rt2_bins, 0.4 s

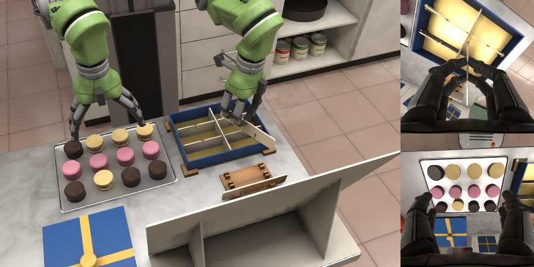R 400 -131 1011, 0 0 -100, -4 100 0, 126, tips 18 -74 147, 18 74 147, -18 74 147, -18 -74 147. L 429 172 979, 0 -8 -100, -51 86 -6, 0, tips 19 6 146, 18 -6 146, -18 -5 146, -18 7 145. Base. Camera 1014 -100 1630, -64 19 -75, 28 96 1

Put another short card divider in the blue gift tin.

0 128 128 128 128 128 128 0 128 128 128 128 128 128 128 128 128 128 128 128 92 139 124 124 124 54 255 128 128 128 128 128 128 128 128 128 128 128 128 128 128 128
